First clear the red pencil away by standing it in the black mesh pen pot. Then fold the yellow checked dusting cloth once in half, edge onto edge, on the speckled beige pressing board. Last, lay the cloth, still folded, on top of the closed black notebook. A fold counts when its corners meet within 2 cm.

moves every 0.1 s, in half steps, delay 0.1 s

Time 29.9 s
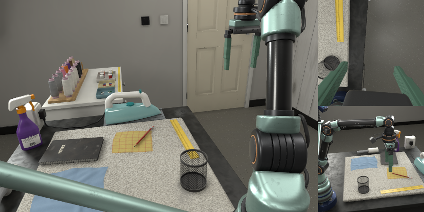C524 R565550431500600500599500516080

hold
R494502502
R482508502500502500493
R462518507500506500500
R442528511500508500491
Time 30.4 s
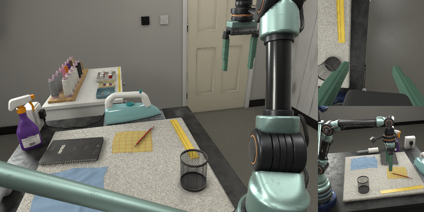C524 R562551432500600500599500515073

R424538514500512500500
R410546516500514500494
R404552518500514500500
R406556518500514500494
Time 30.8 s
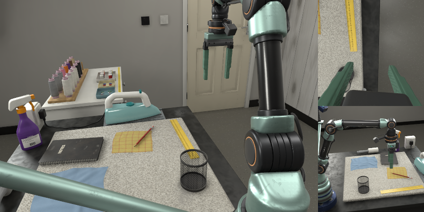C524 R542562436500600500600500505060

R406560516500516500500
R408562516500516500494
R410566518502516500500
R412568518502516500494
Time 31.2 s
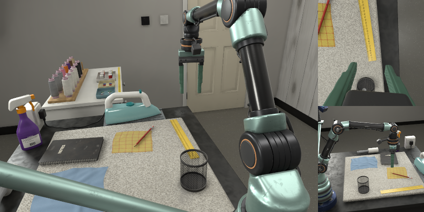C524 R524574439500600499600500494048

R414568516500516500500
R414570516500516500494
R418572518502516500500
R420574518502518500495
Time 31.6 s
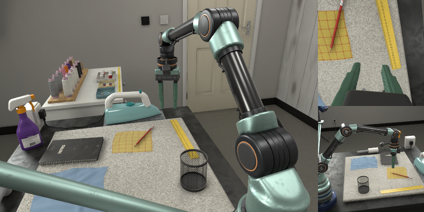C524 R505589443500600499598499482036

R422578516502518500500
R426580514502516500495
R428582516502516500500
R432584516502516500500
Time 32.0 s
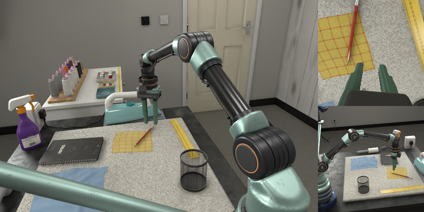C524 R487609447500600499595499467026

R444576511502514500500
R458558509502510500500
R474534509502506502500
R486518504502504500497
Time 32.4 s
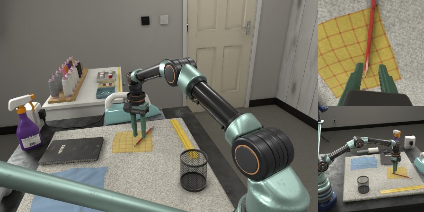C524 R477622448500600499592499460026

R494506502
R498502500500500500500
hold
hold
hold
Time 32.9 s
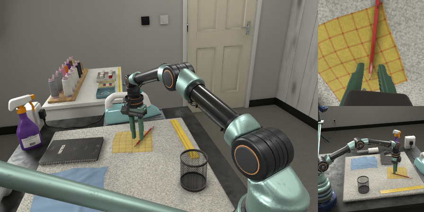C524 R476623449500600500591500459023

hold
R502502502
R500506502
R500510500
R500510500
R500512500
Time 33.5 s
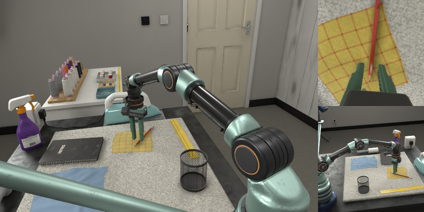C524 R476625449500600500591500459023

R500512500
R500512500
R500512500
R500510500
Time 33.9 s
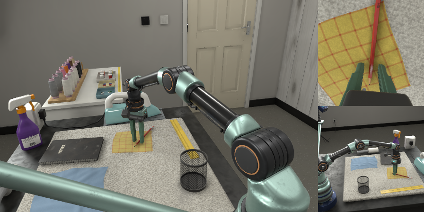C524 R476628449500600500591500459023

R500510500
R500512500
R500500500
hold
hold
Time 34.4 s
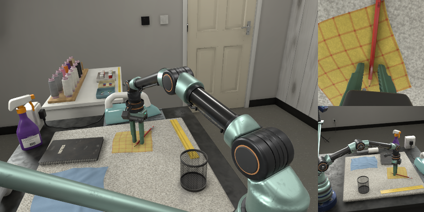C524 R476628449500600500591500459023

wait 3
R500498500
R500498500500500500490
R500498500500500500477
hold
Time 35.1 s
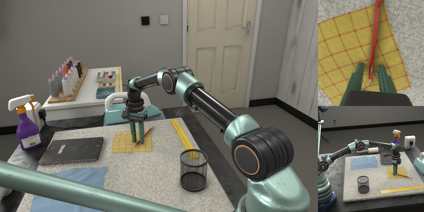C524 R476628449500600500591500459015

hold
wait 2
R500478500
R502456498
R508436488494496496500
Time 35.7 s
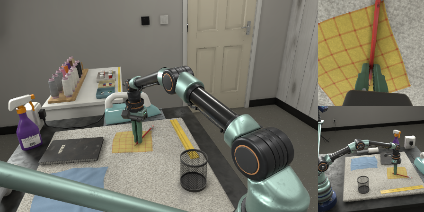C524 R476626449500600500591500459006

R517424478488490492500
R529426463480486490500
R539436449474482489500
R543442441470480487500
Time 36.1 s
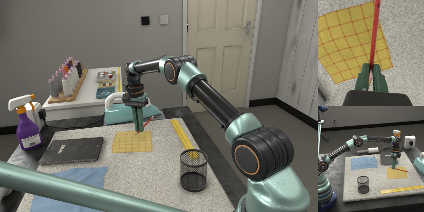C524 R481609443506599489594491467006

R545442437470480489500
R546438431470480491500
R550434425470482491500
R550436421470484493500
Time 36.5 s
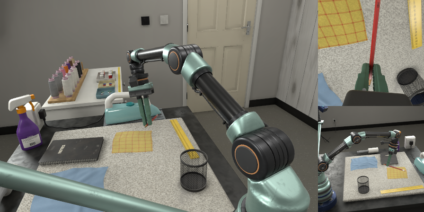C524 R491595428516594470597479485006

R550440419472484495500
R552444417470484495500
R554450417468484495500
R554454415466484497500
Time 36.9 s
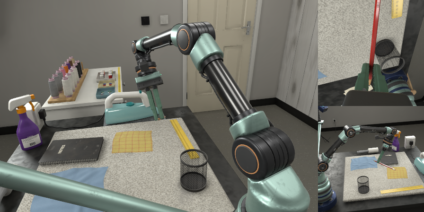C524 R502582411524585453596474502006

R554458415464486497500
R554462419464486499500
R552468423464488501500
R550476427462490501500
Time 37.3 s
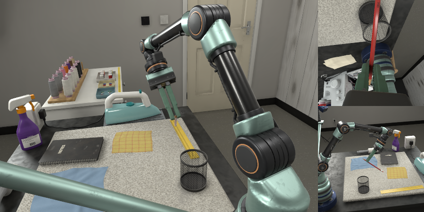C524 R512574395530572438595475517006

R548484433462492501500
R545492439462494503500
R543496447464496505500
R533498459470498505500
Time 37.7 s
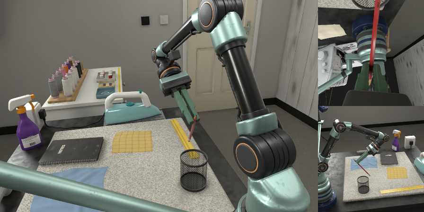C524 R523570380533553422594484529006

R523500471478500505500
R512500486
R502500496
hold
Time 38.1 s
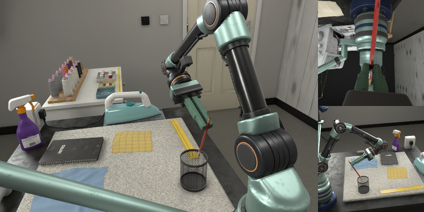C524 R529570373532541414595492531006

hold
R498516506498500500500
R498534512496500498500
R498544514494502498500
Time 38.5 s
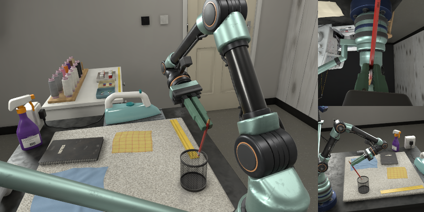C524 R528573374532540414595492532006

R496548516494502498500
R496550516494500498500
R496552516496500498500
R496550516496502498500
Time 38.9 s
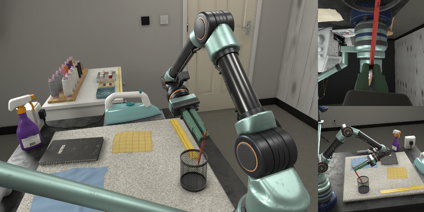C524 R528583377532535412595492531006

R496546516496502498500
R496534512496500498500
R498520506498500500524
R500510502500500500500
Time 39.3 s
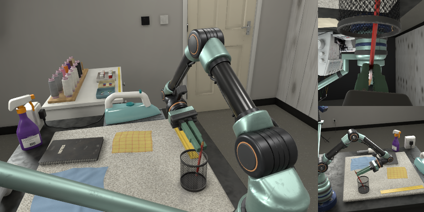C524 R527591380532531410595492531006

hold
hold
hold
hold
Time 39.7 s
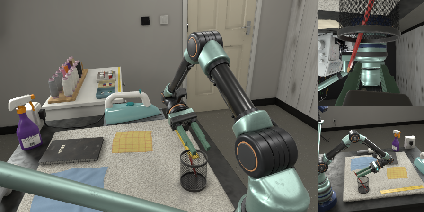C524 R527593381532531410595492531030

R494492516512500504500
R489486532522500507500
R485486542528500511500
R479490547532498511497
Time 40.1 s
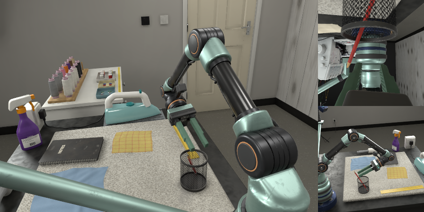C524 R525591385530542414595492530030

R465494549534496509500
R451498551536494507495
R437498549534494503500
R425498550534496501497
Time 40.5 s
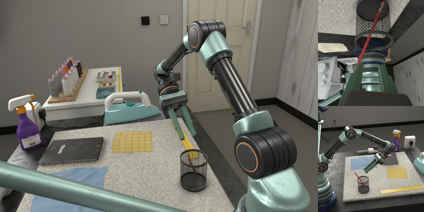C524 R517590396529565430595490530025

R415500548536498501500
R409500548536500501500
R411502548534502505500
R417502550534506507500
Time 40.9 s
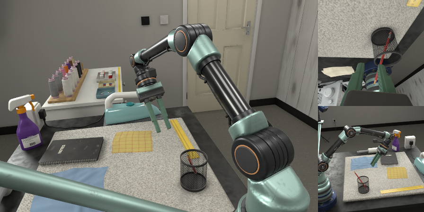C524 R497589407530581450594483528022

R423510550534508511500
R427520550534508513500
R431532548532510515500
R433542548530510515500
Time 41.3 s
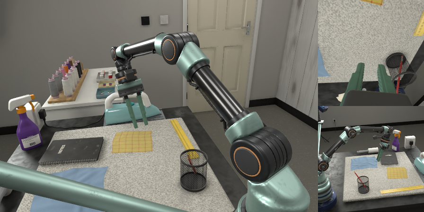C524 R482591416522592468597484520022

R433552548528510517500
R433562548528510517500
R435572546524510517500
R443578539520508514500
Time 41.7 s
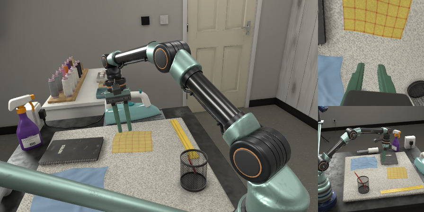C524 R467602426509599488599492510022

R457576531514506512500
R469570523510504508500
R480552512
R490528506502500502500
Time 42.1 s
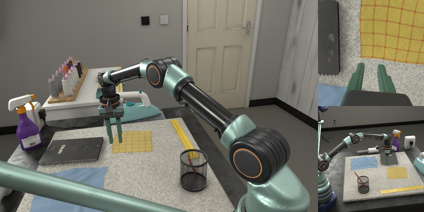C524 R457618433501600499600499505022

R496512504502500502500
hold
hold
hold
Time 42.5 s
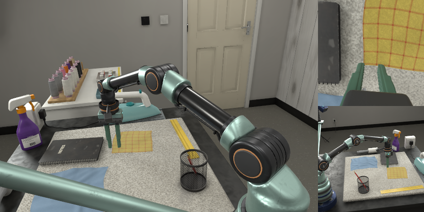C524 R455622434500600500600500505022

R500502500
R500508500500502500500
R500512502
R500510502
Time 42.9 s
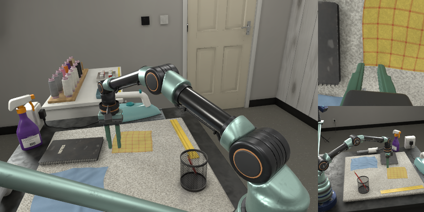C524 R455623434500600500600500504022

R500510502
R500512502500502500500
R500512500
R500512500
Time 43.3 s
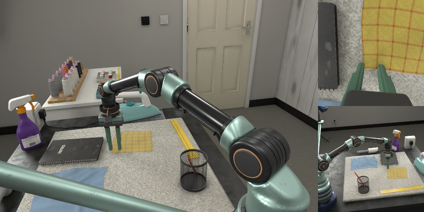C524 R455625435500600500600500503022

R500512500
R500510500
R500510500
R500512500
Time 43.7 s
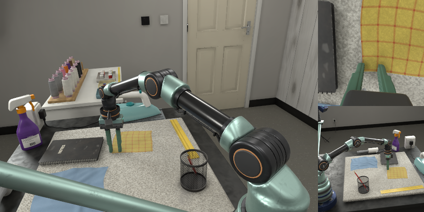C524 R455628435500600500600500503022

R500500500500500500497
hold
hold
hold
hold
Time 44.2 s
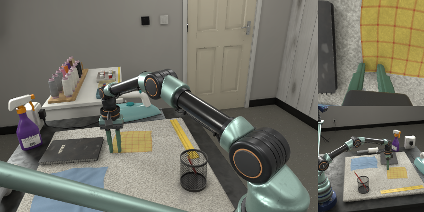C524 R455628435500600500600500503019

hold
R498502500
R498506500
R500506500
R500506500500500500497
hold
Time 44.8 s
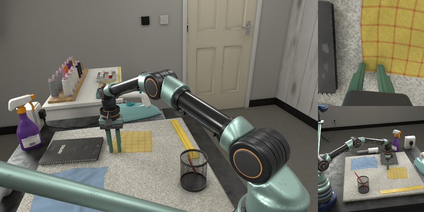C524 R455628435500600500600500503020

R500506500500500500497
hold
R500506500500500500497
hold
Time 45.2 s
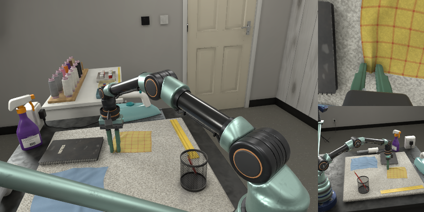C524 R455628435500600500600500503012

R500506498500500500497
hold
R500506498500500500497
hold
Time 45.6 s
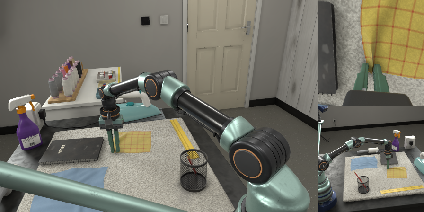C524 R455628435500600500600500503009

R500506498500500500497
hold
R502504498
R506490500500500500507
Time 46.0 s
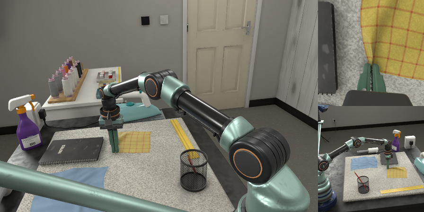C524 R455628435500600500600500503002

R512476500
R522462499
R530458501
R538462501
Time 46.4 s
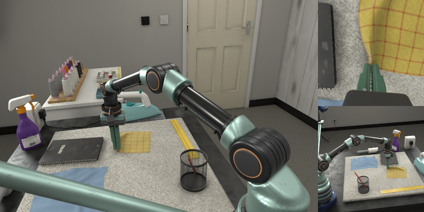C524 R458623435499600501600501503002

R542468501
R540478501
R534486501
R518492500
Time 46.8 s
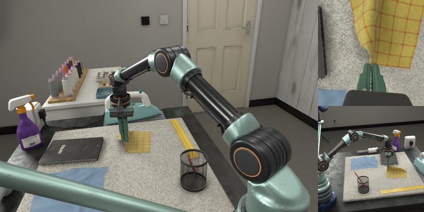C524 R467616435499600501600501502002

hold
hold
hold
R518506500
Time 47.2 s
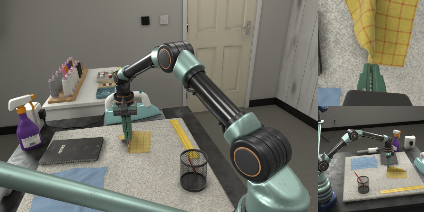C524 R469615435500600500600500503002

R538512499498502500500
R548518501498504500500
R548524499498504500500
R544530499
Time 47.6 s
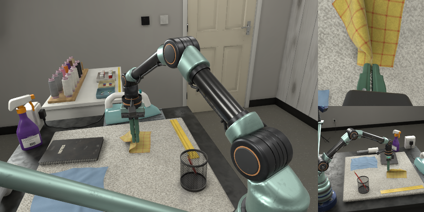C524 R478619435500600500600500500002

R536534499500502500500
R526532499500500500500
R516524500500500500540
R508514500500500500540
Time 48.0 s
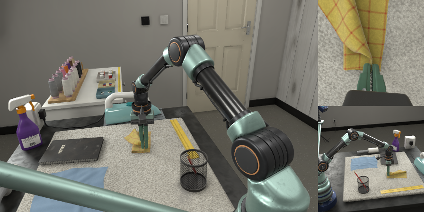C524 R484626435500600500600500500002

R502504500500500500540
R500500500500500500536
hold
hold
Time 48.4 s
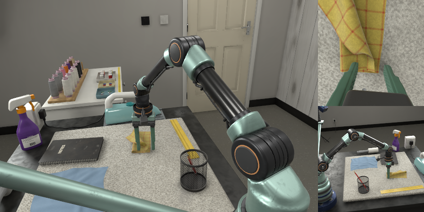C524 R485626435500600500600500500044

R502500500500500500497
R512498500500502500500
R526498499500504500500
R532500499500506500497
R532502501500508500500
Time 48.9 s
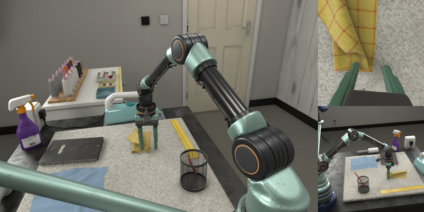C524 R489626435500600500600500497038

R526506501500506500497
R516508500
R510506500500502500497
R504500500
